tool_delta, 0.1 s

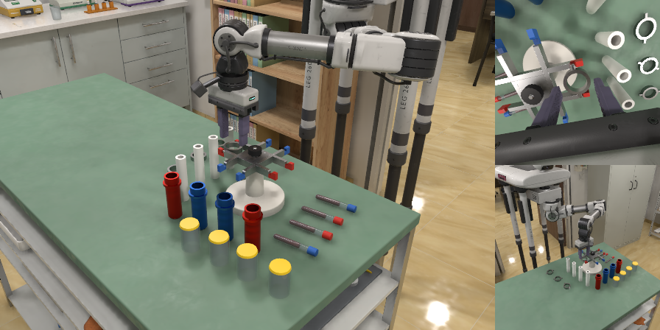R -33 464 942, 0 100 0, -74 0 68, 50. Base. Camera 608, 0 50 87, 100 0 0

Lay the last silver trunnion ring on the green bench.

R501500506500500500500 B500500500
